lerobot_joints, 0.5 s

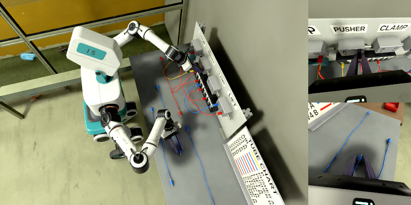R joints 127 67 -129 129 -115 104 126, 401 -452 873, 21 -63 -74, -95 -32 1, 29. L joints 123 2 -101 67 -92 71 72, 637 -55 1068, 68 -10 -73, 1 -99 15, 13. Torso joints 230. Base. Camera 226 -708 2109, 8 44 -90, 97 -24 -3
{"right_j1.pos": 126.9, "right_j2.pos": 67.0, "right_j3.pos": -129.3, "right_j4.pos": 128.6, "right_j5.pos": -115.2, "right_j6.pos": 104.2, "right_j7.pos": 126.4, "right_grip.pos": 23, "left_j1.pos": 123.0, "left_j2.pos": 1.6, "left_j3.pos": -100.8, "left_j4.pos": 66.5, "left_j5.pos": -92.5, "left_j6.pos": 70.6, "left_j7.pos": 72.3, "left_grip.pos": 10, "t1.pos": 229.9, "forward.pos": 0.0, "left.pos": 0.0, "turn_left.pos": 0.0}

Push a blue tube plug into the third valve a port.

{"right_j1.pos": 125.9, "right_j2.pos": 68.2, "right_j3.pos": -130.1, "right_j4.pos": 127.9, "right_j5.pos": -117.5, "right_j6.pos": 102.8, "right_j7.pos": 125.5, "right_grip.pos": 23, "left_j1.pos": 123.0, "left_j2.pos": 1.6, "left_j3.pos": -100.6, "left_j4.pos": 66.6, "left_j5.pos": -92.0, "left_j6.pos": 71.0, "left_j7.pos": 72.1, "left_grip.pos": 0, "t1.pos": 229.8, "forward.pos": 0.0, "left.pos": 0.0, "turn_left.pos": 0.0}
